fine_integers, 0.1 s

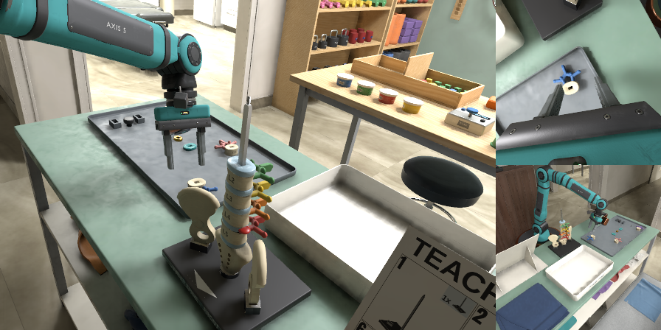R 681 156 847, -10 -38 -92, -97 26 0, 58. Camera 337 -446 1268, 56 65 -52, 79 -60 10
68126,15559,84737,17121,-22222,3460,5797

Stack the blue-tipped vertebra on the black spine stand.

70152,15591,82208,20159,-19890,4130,5797
